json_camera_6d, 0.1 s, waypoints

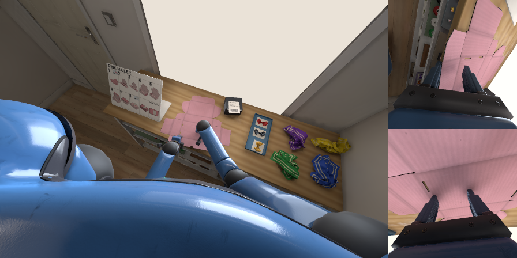R 67 18 968, 7 13 99, -98 -18 9, 70. L -95 80 925, 11 -11 99, 17 -98 -13, 51. Camera 883, 0 -47 -88
{"right": {"position": [0.067, 0.018, 0.968], "rotation": [-0.189, 0.976, -0.110, -0.979, -0.179, 0.094], "gripper": 0.070}, "left": {"position": [-0.095, 0.080, 0.925], "rotation": [-0.978, -0.186, 0.093, 0.174, -0.977, -0.127], "gripper": 0.051}}

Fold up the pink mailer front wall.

{"right": {"position": [0.067, 0.026, 0.973], "rotation": [-0.193, 0.972, -0.130, -0.979, -0.182, 0.096], "gripper": 0.070}, "left": {"position": [-0.094, 0.069, 0.919], "rotation": [-0.976, -0.188, 0.106, 0.173, -0.976, -0.134], "gripper": 0.050}}
